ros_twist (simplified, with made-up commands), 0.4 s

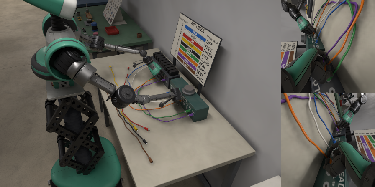R 624 -185 38, 52 4 -85, 0 100 5, 0, tips 20 36 106, 21 55 108, 7 45 63, -10 43 56, -22 41 51. L 624 104 38, 54 5 -84, 2 100 7, 0, tips 18 -35 106, 20 -54 108, 7 -45 63, -10 -43 56, -22 -41 51. Base. Camera 7 -1169 982, 27 74 -61, 94 -35 0

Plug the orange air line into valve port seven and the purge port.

right_twist: {linear: {x: 0.012, y: -0.002, z: 0.004}, angular: {x: 0.00, y: -0.03, z: -0.01}}
right_gripper: {position: 0.000}
right_thumb: {thumb_x: 0.000, thumb_y: 0.000, thumb_z: 0.000}
right_index: {index_x: 0.000, index_y: 0.000, index_z: 0.000}
right_middle: {middle_x: 0.000, middle_y: 0.000, middle_z: 0.000}
right_ring: {ring_x: 0.000, ring_y: 0.000, ring_z: 0.000}
right_little: {little_x: 0.000, little_y: 0.000, little_z: 0.000}
left_twist: {linear: {x: 0.011, y: 0.001, z: 0.003}, angular: {x: 0.00, y: -0.04, z: -0.01}}
left_gripper: {position: 0.000}
left_thumb: {thumb_x: 0.000, thumb_y: 0.000, thumb_z: 0.000}
left_index: {index_x: 0.000, index_y: 0.000, index_z: 0.000}
left_middle: {middle_x: 0.000, middle_y: 0.000, middle_z: 0.000}
left_ring: {ring_x: 0.000, ring_y: 0.000, ring_z: 0.000}
left_little: {little_x: 0.000, little_y: 0.000, little_z: 0.000}
cmd_vel: {linear: {x: -0.001, y: 0.000}, angular: {z: 0.000}}
